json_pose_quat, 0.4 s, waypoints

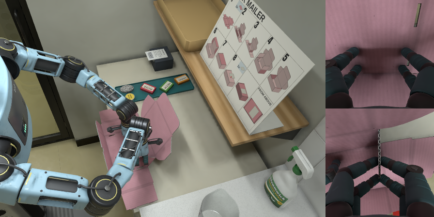R 478 -96 862, -3 -9 -100, -11 -99 10, 0, tips 19 -7 127, 19 6 127, -19 5 127, -19 -5 127. L 466 44 817, 0 0 -100, 1 100 0, 71, tips 18 44 131, 19 -43 131, -19 -43 131, -19 45 131. Base. Camera 340 -638 1906, 24 58 -78, 95 -31 6
{"right": {"position": [0.478, -0.096, 0.862], "rotation": [0.048, 0.997, -0.054, -0.012], "gripper": 0.000, "thumb": [0.019, -0.007, 0.127], "index": [0.019, 0.006, 0.127], "middle": [-0.019, 0.005, 0.127], "ring": [-0.019, -0.005, 0.127]}, "left": {"position": [0.466, 0.044, 0.817], "rotation": [0.002, 0.006, 1.000, 0.002], "gripper": 0.071, "thumb": [0.018, 0.044, 0.131], "index": [0.019, -0.043, 0.131], "middle": [-0.019, -0.043, 0.131], "ring": [-0.019, 0.045, 0.131]}, "base": [0.000, 0.000, 0.000]}

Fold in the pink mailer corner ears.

{"right": {"position": [0.473, -0.096, 0.854], "rotation": [0.045, 0.994, -0.055, 0.084], "thumb": [0.019, 0.006, 0.120], "index": [0.019, -0.016, 0.113], "middle": [-0.019, -0.017, 0.113], "ring": [-0.019, 0.016, 0.113]}, "left": {"position": [0.465, 0.046, 0.807], "rotation": [0.000, 0.006, 1.000, -0.001], "gripper": 0.073, "thumb": [0.018, 0.045, 0.131], "index": [0.019, -0.045, 0.131], "middle": [-0.019, -0.045, 0.131], "ring": [-0.019, 0.045, 0.132]}}
